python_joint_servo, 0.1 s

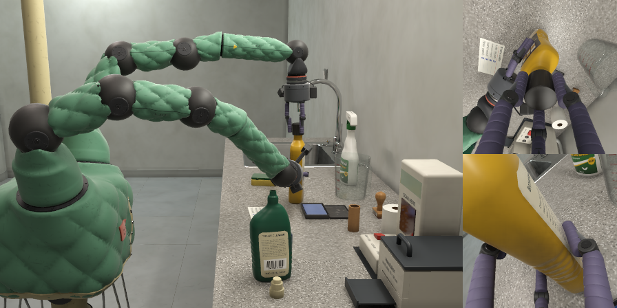R joints -18 74 21 47 94 43 41, 673 306 97, 25 94 -24, 97 -26 -1, 64. L joints 5 32 41 21 159 -82 139, 681 302 249, 5 1 -100, 61 79 4, 36. Torso joints 331. Camera 472 -1223 507, 0 98 -22, 100 0 -1
right.servo_j([-0.307, 1.286, 0.365, 0.828, 1.632, 0.754, 0.721])
right.gripper.move(0.064)
left.servo_j([0.083, 0.557, 0.712, 0.365, 2.781, -1.431, 2.428])
left.gripper.move(0.036)
torso.move(0.331)

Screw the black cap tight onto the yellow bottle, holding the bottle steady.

right.servo_j([-0.307, 1.286, 0.369, 0.827, 1.635, 0.754, 0.710])
right.gripper.move(0.050)
left.servo_j([0.090, 0.623, 0.664, 0.341, 2.786, -1.480, 2.505])
left.gripper.move(0.027)
